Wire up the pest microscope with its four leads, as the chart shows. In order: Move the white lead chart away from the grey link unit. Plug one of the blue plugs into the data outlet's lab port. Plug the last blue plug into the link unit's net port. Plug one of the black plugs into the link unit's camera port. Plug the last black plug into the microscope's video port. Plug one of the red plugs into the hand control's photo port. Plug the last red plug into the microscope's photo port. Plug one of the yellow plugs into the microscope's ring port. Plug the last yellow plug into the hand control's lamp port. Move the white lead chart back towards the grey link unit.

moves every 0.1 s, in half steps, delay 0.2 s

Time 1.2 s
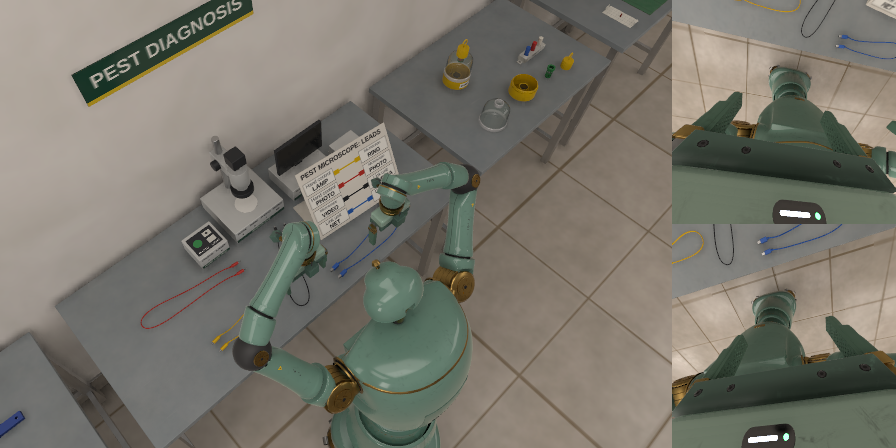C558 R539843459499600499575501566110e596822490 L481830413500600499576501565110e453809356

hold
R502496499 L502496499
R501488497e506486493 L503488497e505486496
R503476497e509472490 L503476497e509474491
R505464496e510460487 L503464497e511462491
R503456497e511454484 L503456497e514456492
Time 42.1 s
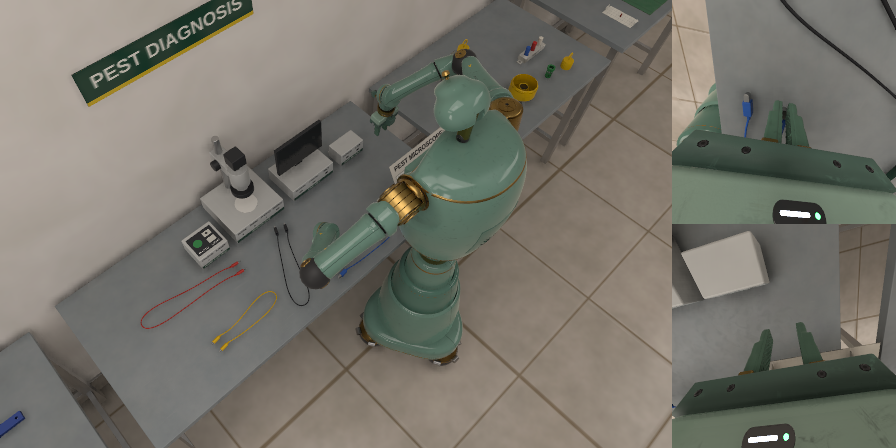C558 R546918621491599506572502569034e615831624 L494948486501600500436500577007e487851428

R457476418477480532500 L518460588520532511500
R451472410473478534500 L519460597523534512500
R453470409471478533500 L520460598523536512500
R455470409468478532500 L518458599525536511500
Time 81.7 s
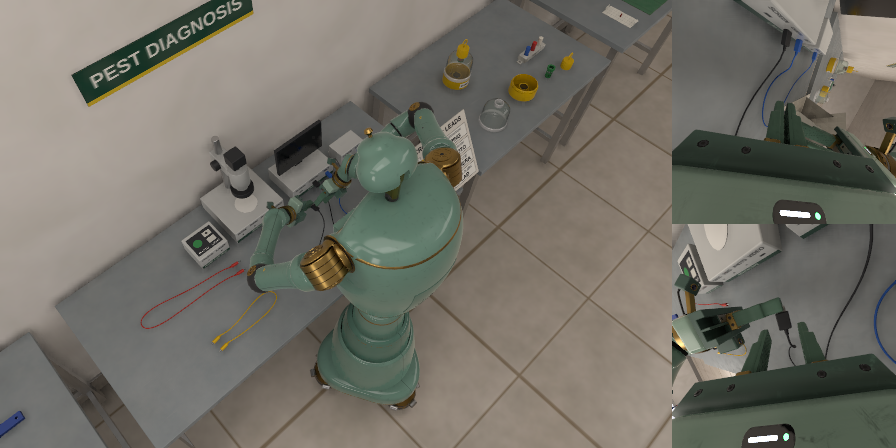C558 R486922536446583484562552559038e573843572 L478930540556551566538414534003e444878435

L497498497 B499542500
B499539500
B500532500
B500519500
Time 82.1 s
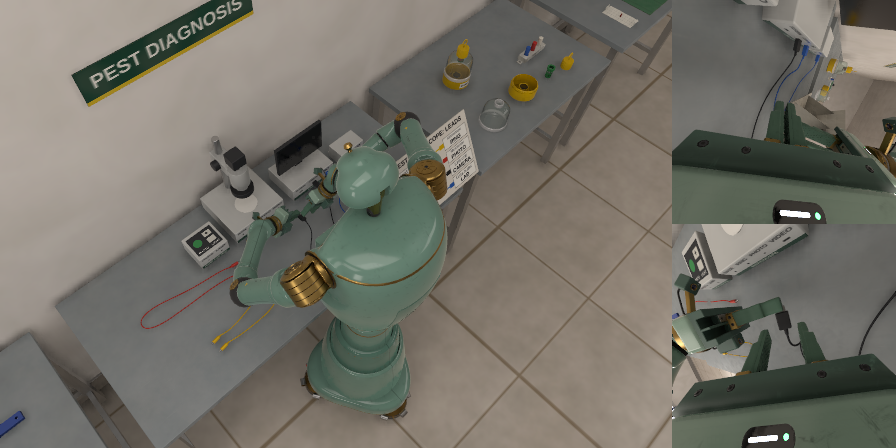C558 R472921522447583484562551559038e559843559 L463930526556550566537414534003e430878422

hold
hold
hold
hold
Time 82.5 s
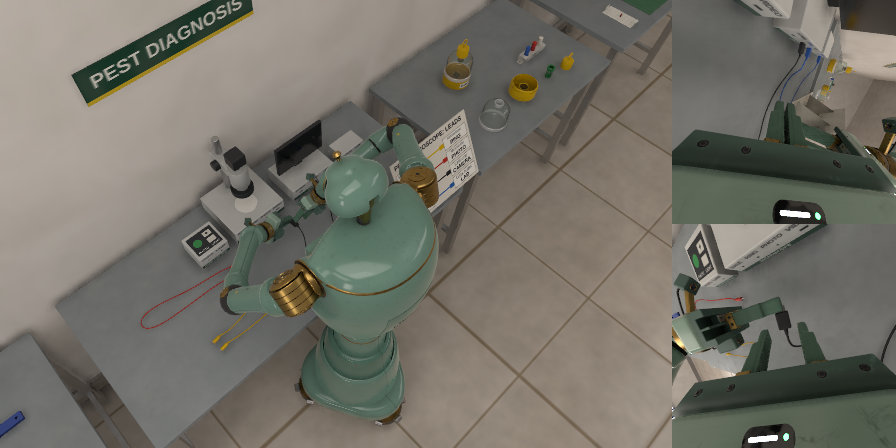C558 R469921519446583484562551559038e555843556 L460930523556550566538414534003e426878418

hold
hold
hold
R492514497
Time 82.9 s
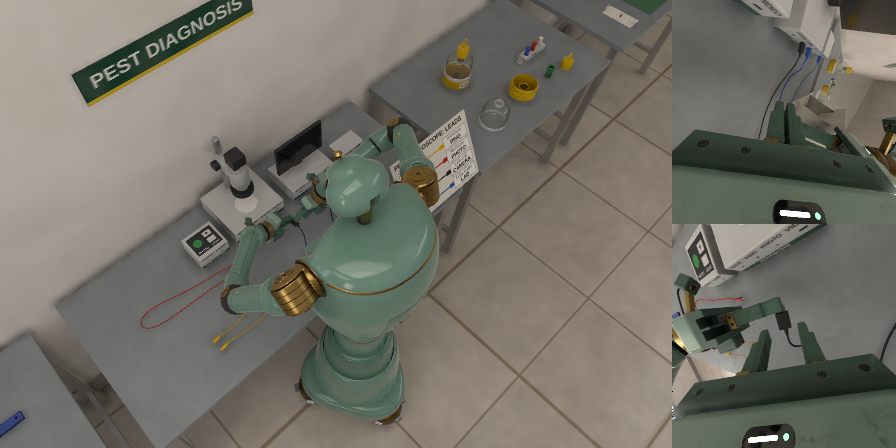C558 R469921519446583484562551559038e555843556 L460930523556550566537414534003e426878418

R482528493
R476534491502500499500
R478534495
R485524496
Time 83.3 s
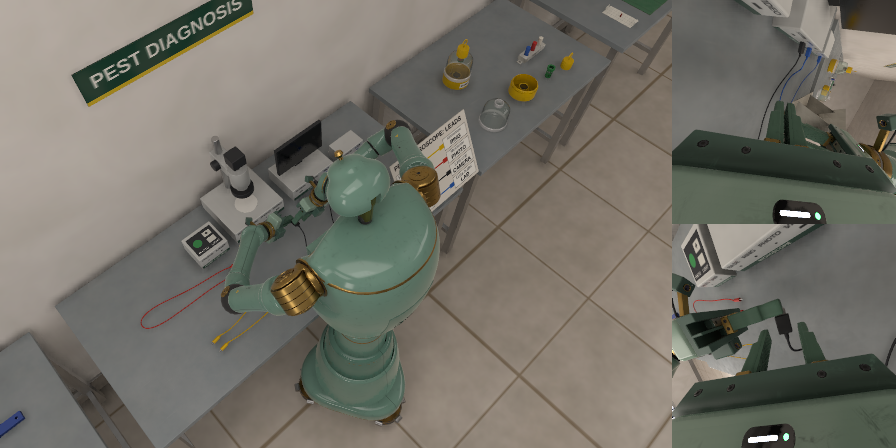C558 R466926518447583485562551559038e552847554 L460930523556550566538414534003e426878418

R492512497500500500462
hold
hold
hold
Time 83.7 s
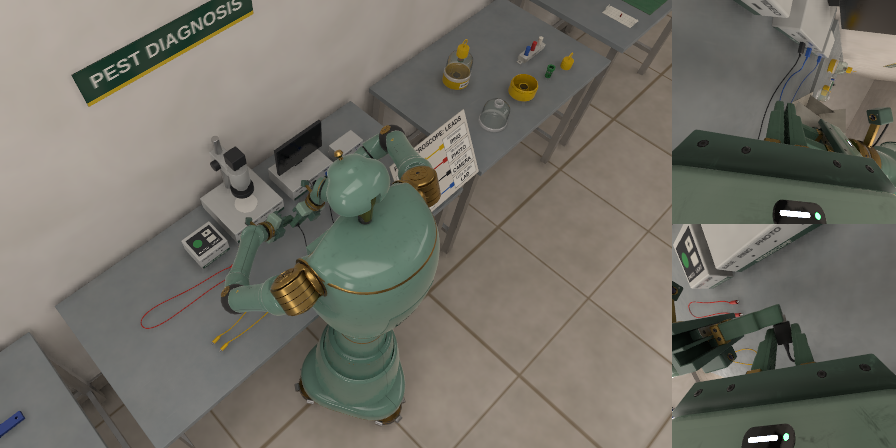C558 R463930518447583485562551560020e549849552 L460930523556550566538414534003e426878418

L502498499500500500523
R500500500
hold
L500500500
R502498499 L497498497
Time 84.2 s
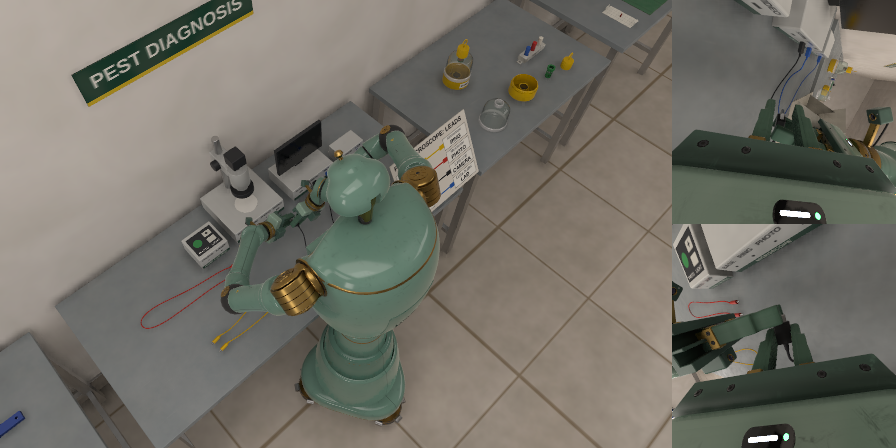C558 R463930518447583485562551560020e549849552 L460930523556550566538414534026e426878418

R510492498502500499500 L485486485
R514488498505500496500 L468476468498500501500
R497506517513500485500 L447480445490500511500
R471528544523500474500 L431494428478502523500
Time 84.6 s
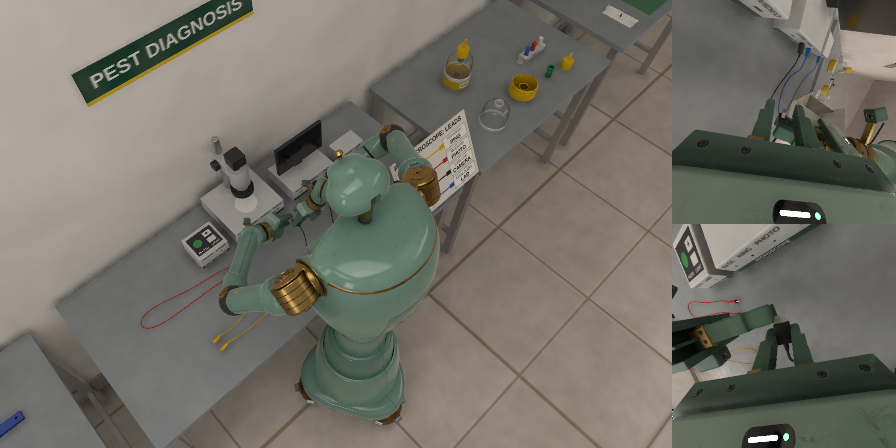C558 R465929518448584486563549560020e550849553 L457927520556551566538414535026e423876415

R455538557529500467500 L421512421467502534500
R454538560531502466500e394486464 L420528420459500545500
R458536558530502469500e400496453 L424534418454500549500
R460536553527500473500e411510443 L421534417453500552500
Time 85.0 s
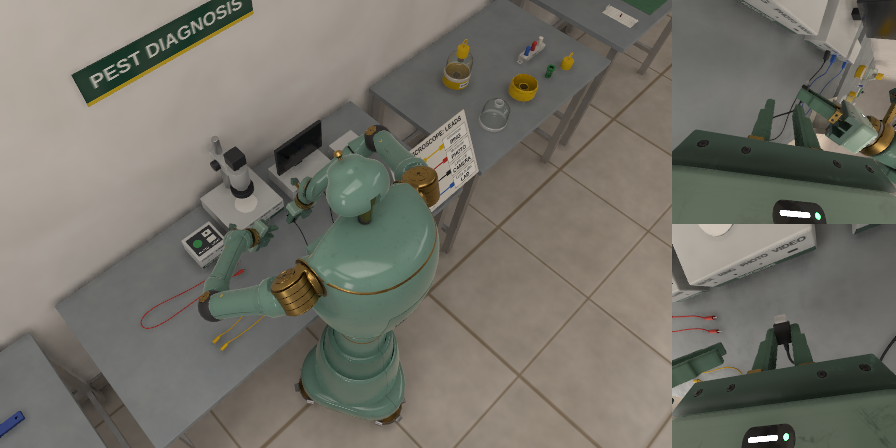C558 R457936528467594503571522567020e531846548 L441929503541576551556435551026e410863407

R471544537520500480500 L419532418453500552500
R481550522510500489500 L420530420454500549500
R491544510 L435522433463500539500
R498530505503500501500 L452514451472500530500
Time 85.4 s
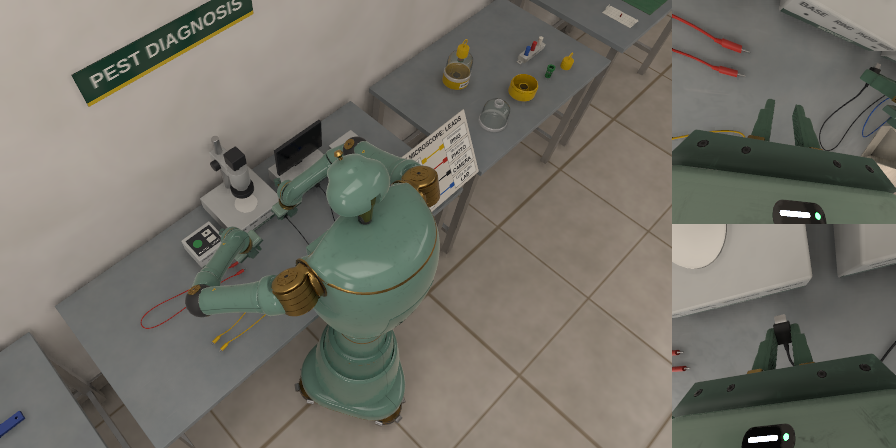C558 R450946536482597517573502569020e517851536 L425936485509597521572479566026e406854408

R501518502 L470506472482500519500
R500510500 L485502485490500511500
hold
L499500498
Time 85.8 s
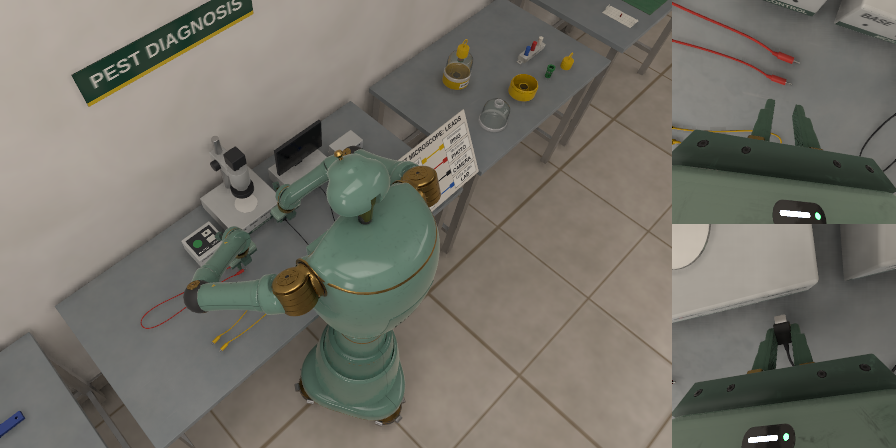C558 R449950537482597518573501569020e516854534 L418938478495600508573498568026e405853409

hold
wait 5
L503500501
hold
hold
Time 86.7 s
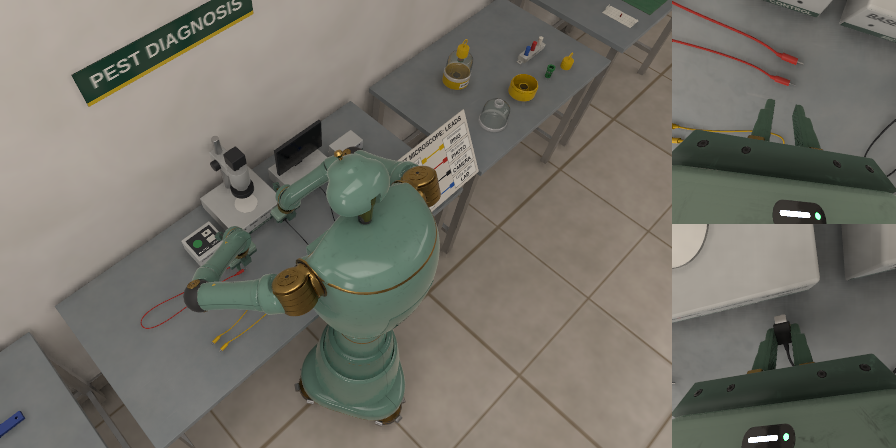C558 R449951537482597518573501569020e516854533 L417938478493600507573500568026e405853410

hold
R501500513
R500502524
R496502526
R495500522
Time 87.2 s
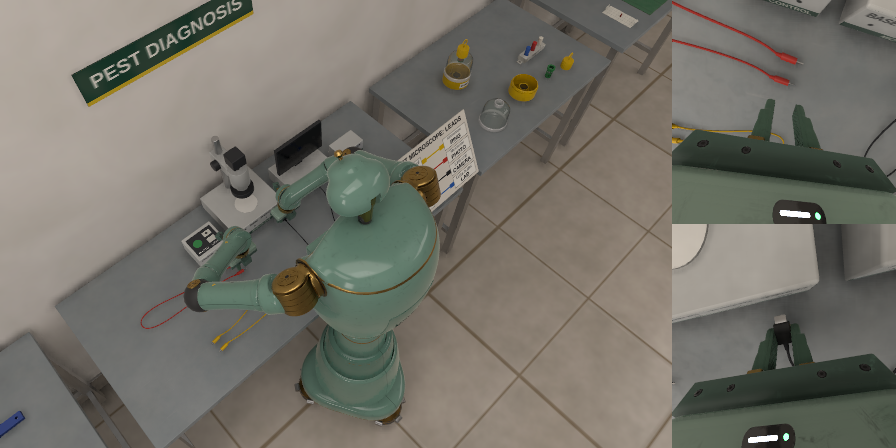C558 R449951538482597518573501569020e517855533 L417939478493600507573501568026e406853410

R491500515
R490500511
R488500512
R488500516
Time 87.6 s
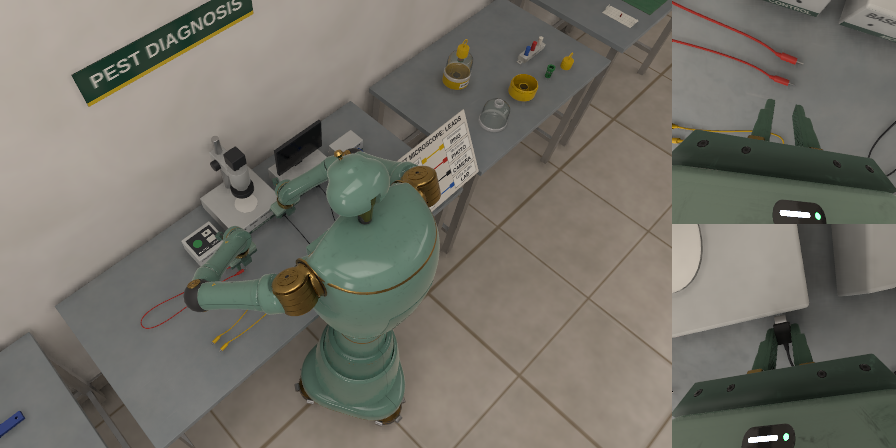C558 R448951543482597518573501569020e516856531 L417939478493600507573501568026e405853410

R485500515
R485500515
R490500511
hold
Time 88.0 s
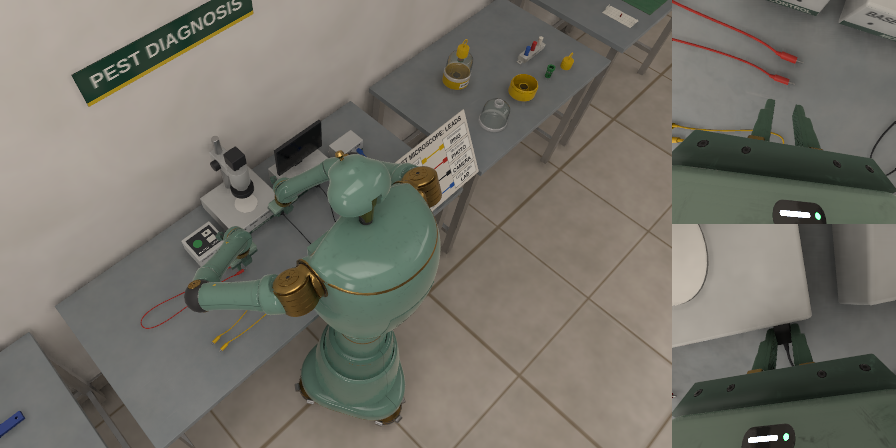C558 R446951545482597517573501568020e514857529 L418938478493600507573501568026e406853410

hold
R494500507
R499500503
R500500500
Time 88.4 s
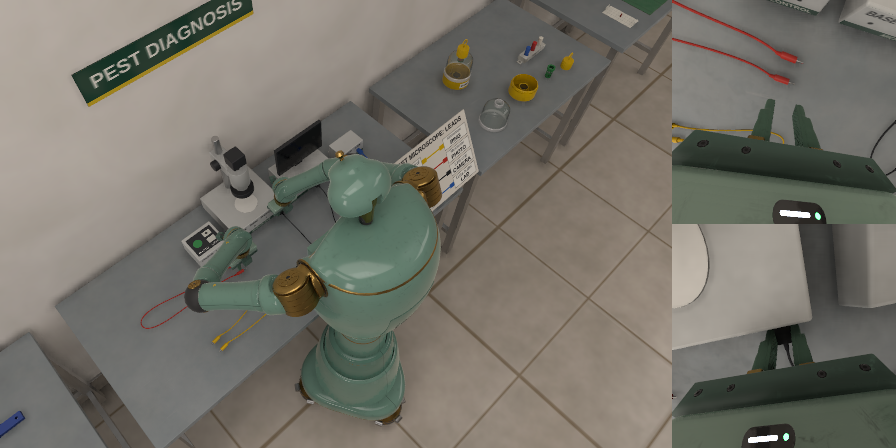C558 R446951545483597517573501569020e514857529 L418938478493600507573501568026e406853410

R503500497
hold
hold
R503500497499500498516
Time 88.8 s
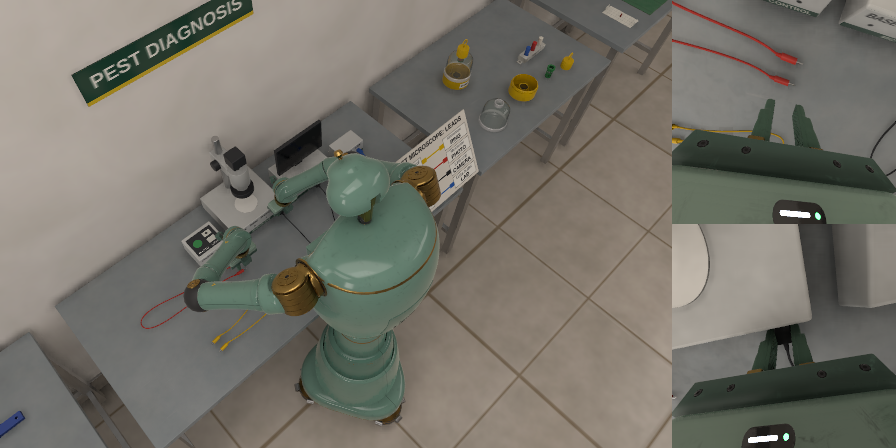C558 R446951545481597518573501569020e515857530 L417939478493600507573501568026e405853410

hold
R501498497500500500500
hold
R502496499 L498500501500504500500
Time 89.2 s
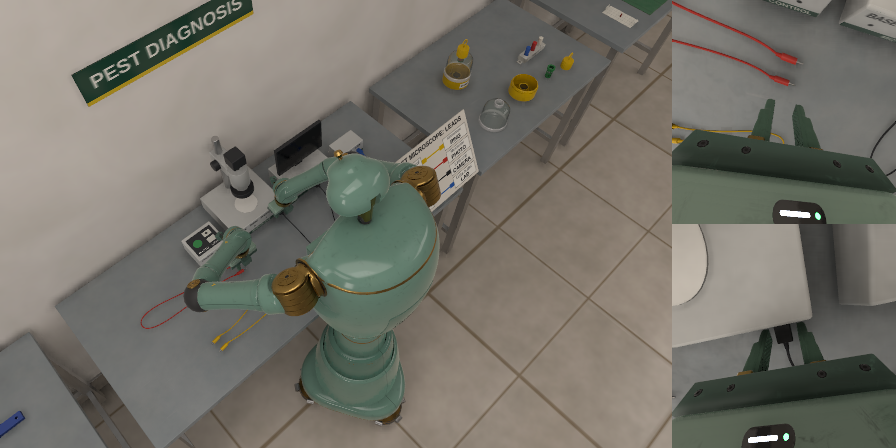C558 R446951544482597518573501569036e515857530 L417939478493600507573501568026e405853410

R505476496 L495502502500516500500
R507456492e509460535 L492504506501530502500
R510450489 L486506508503546503500
R510452489 L483508510503560503500
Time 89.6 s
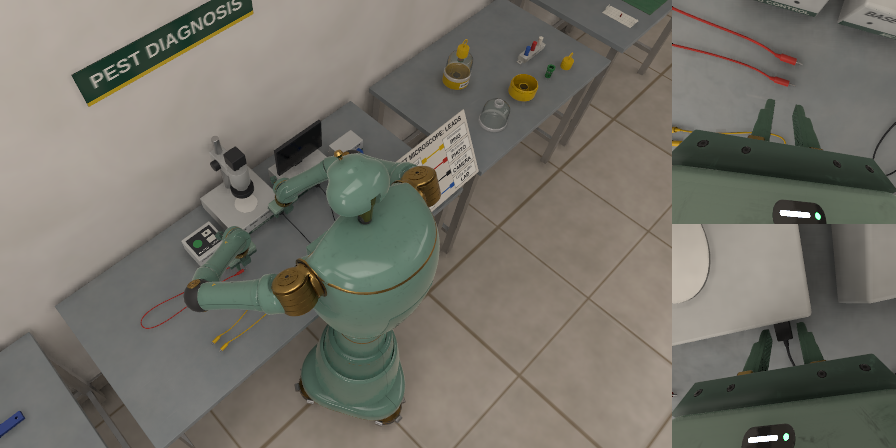C558 R447948544482597518573501569036e516852534 L416939478494600507579501562026e406853410

R507466492 L482510513504564500500
R505482496 L482510513504564500504
R503492497 L483510512504566500500
L481510511504566500497
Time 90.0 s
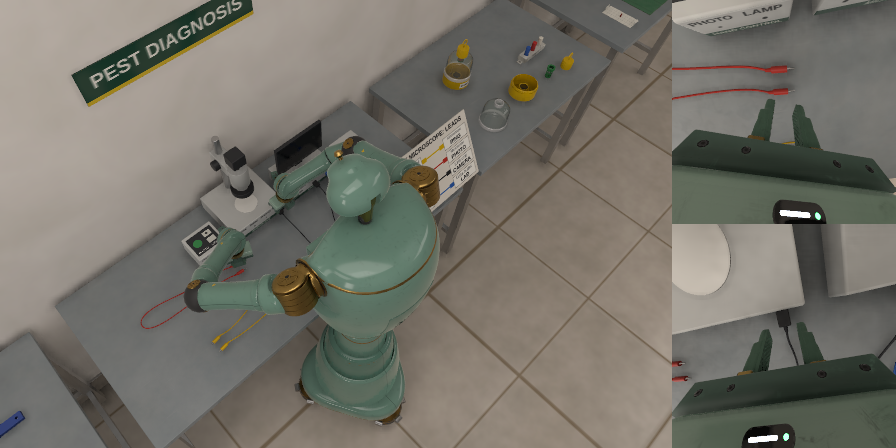C558 R448940542482597518573501569036e518847539 L413941481496599512596500528026e406853410

L481510511504566500500e500498511
L483510510504566500500
L483508510504566500500
L483510510504566500500
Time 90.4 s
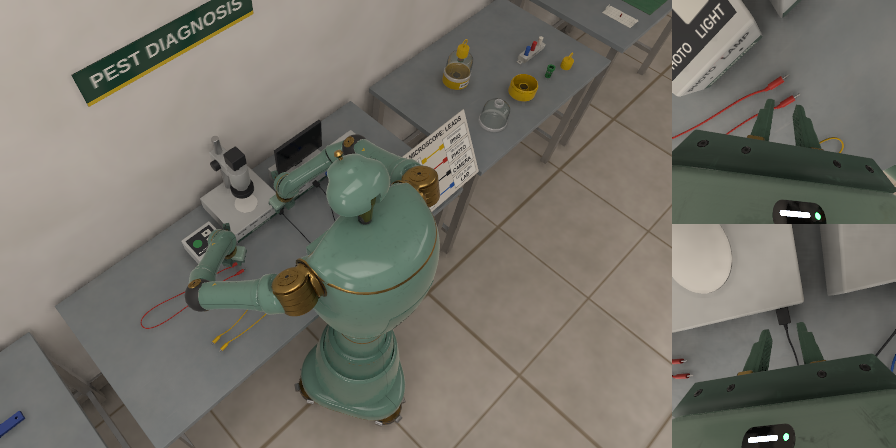C558 R449939542482597518573501569036e518846539 L408944483504599515597500474027e406854412

L484510509504564498500
L484510509504562498505
L488508508504550498500
L491504504502536499497
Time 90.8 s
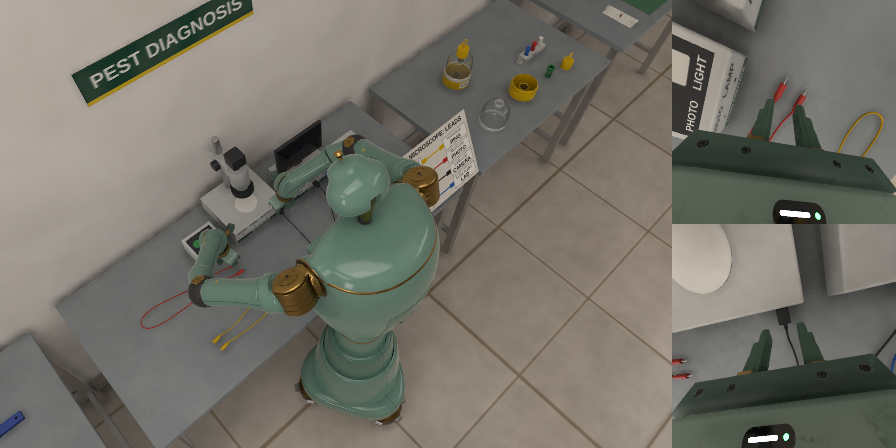C558 R449939542482597518573501569036e518846539 L404946486512598514573500432029e409856417

L495502502500522500500
L496500502500512500500
L500500500
hold
